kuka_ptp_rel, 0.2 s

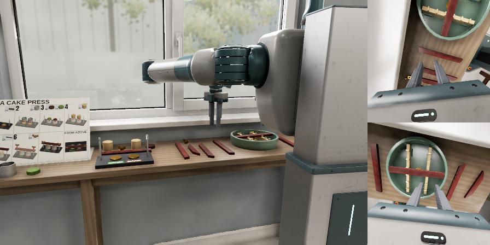R joints 80 33 -82 112 -97 96 -109, 546 -126 121, 0 -1 -100, 14 -99 1, 39. L joints 87 36 -90 109 86 -89 14, 569 151 120, 0 0 -100, -86 -52 0, 36. Torso joints 656. Base. Camera -671 491 401, 97 -14 -21, -14 -99 0

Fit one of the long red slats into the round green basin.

R: PTP_REL {A1 -0.22, A2 -7.06, A3 -0.66, A4 -2.24, A5 -0.81, A6 0.30, A7 4.77}
L: PTP_REL {A1 -0.25, A2 6.60, A3 0.80, A4 0.69, A5 0.19, A6 -0.24, A7 -0.48}
